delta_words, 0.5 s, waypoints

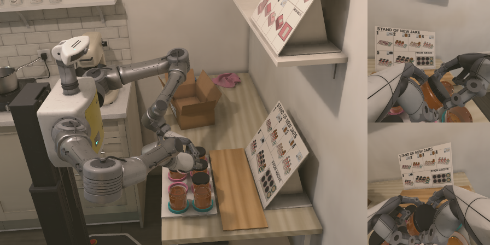R -50 922 1267, -8 70 70, 98 18 -7, 66, tips 12 12 134, 26 93 135, 7 94 135, -11 47 60. L -50 948 1296, 8 76 -64, -99 0 -12, 62, tips 12 -10 134, 25 -89 136, 7 -89 135, -11 -45 62. Base. Camera 1101, -3 50 86, 100 5 0

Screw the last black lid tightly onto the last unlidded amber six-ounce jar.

R right 1 away 2 tipnear 3 cw 27 tipleft 28 close 15t500538491i498480498m500480497r500500500 L right 0 tipaway 0 close 15t503460491i498520497m499520495r500498499 B500500500
